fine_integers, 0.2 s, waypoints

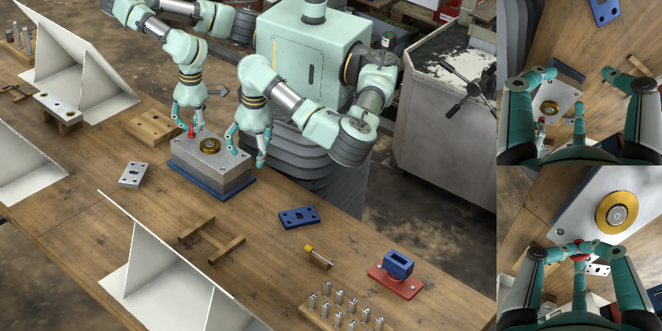R 343 -180 121, 2 0 -100, 100 9 2, 7, tips 0 -12 143, 11 2 142, -9 6 142. L 383 51 164, 0 0 -100, 57 82 0, 76, tips 0 46 147, 40 -23 147, -40 -23 147. Camera 1532 830 1243, -64 -44 -63, -57 82 1
34340,-17993,12102,21000,23090,188,690,0,-1235,14295,1111,151,14221,-904,589,14170,38339,5108,16366,9399,29941,-33,7626,0,4570,14678,3998,-2309,14678,-4036,-2312,14673

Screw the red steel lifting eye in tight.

34477,-18030,12178,26310,16738,274,0,0,-897,14171,311,151,14021,-504,289,14070,38326,5084,16372,9400,29943,-21,7592,0,4523,14680,4042,-2367,14657,-4068,-2337,14665
